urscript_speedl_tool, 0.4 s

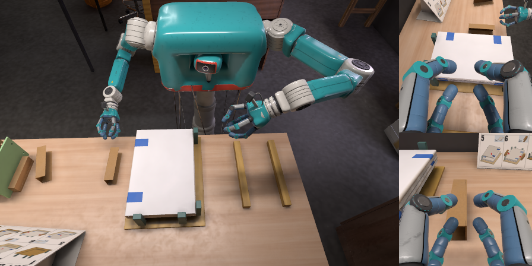R -393 842 564, 5 19 -98, -71 70 10, 32, tips 0 -22 123, 22 0 123, 0 23 123, -22 0 123. L 103 563 415, -83 56 -10, -48 -59 65, 34, tips 0 24 123, 24 0 123, 0 -24 123, -24 0 123. Base. Camera 955, 2 82 57, 100 -2 0

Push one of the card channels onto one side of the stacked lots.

speedl(in_tool([-0.048, 0.048, 0.006, 0.00, 0.00, 0.00]), a=5) # right
rq_move(191) # right
set_thumb([0.000, 0.000, 0.000]) # right
set_index([0.000, 0.000, 0.000]) # right
set_middle([0.000, 0.000, 0.000]) # right
set_ring([0.000, 0.000, 0.000]) # right
speedl(in_tool([0.000, 0.000, 0.000, 0.00, 0.00, 0.00]), a=5) # left
rq_move(186) # left
set_thumb([0.000, 0.000, 0.000]) # left
set_index([0.000, 0.000, 0.000]) # left
set_middle([0.000, 0.000, 0.000]) # left
set_ring([0.000, 0.000, 0.000]) # left
set_base([0.000, 0.000, 0.000])
